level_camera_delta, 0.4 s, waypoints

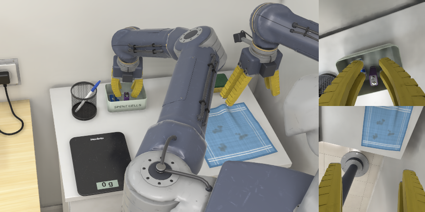R 317 853 949, 0 100 0, 93 0 37, 110. L -12 1093 1199, 0 98 18, 100 0 4, 30. Camera 1135, 6 69 72, 100 -9 0

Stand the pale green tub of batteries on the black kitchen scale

R500500500 L499465500493522501544
